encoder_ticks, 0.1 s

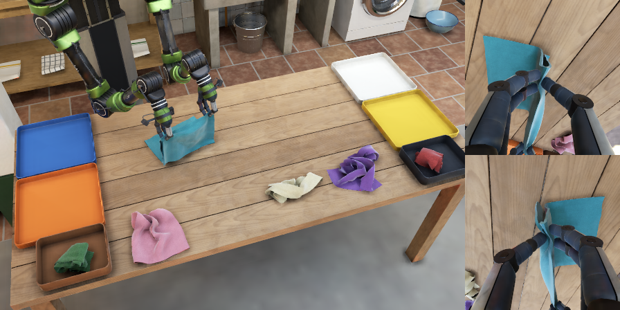R joints -21 20 115 -15 -97 -164, 556 -71 165, 0 0 -100, -100 4 0, 5, tips 0 -2 145, 12 17 147, -12 23 146. L joints -12 17 120 -12 -98 -168, 551 141 169, 1 0 -100, 100 10 1, 1, tips 0 6 146, 12 -11 147, -12 -13 147. Torso joints 572. Base. Camera 1670 -605 1393, -53 41 -74, 62 79 0
1811,2272,3361,1878,943,186,5,0,-2,145,12,17,147,-12,23,146,1907,2241,3419,1915,932,139,1,0,6,146,12,-11,147,-12,-13,147,572,0,0,2048

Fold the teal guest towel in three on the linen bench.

1811,2271,3361,1879,943,186,0,0,4,142,12,8,145,-12,19,145,1907,2244,3421,1914,927,138,0,0,-3,142,12,-3,144,-12,-5,144,572,0,0,2048
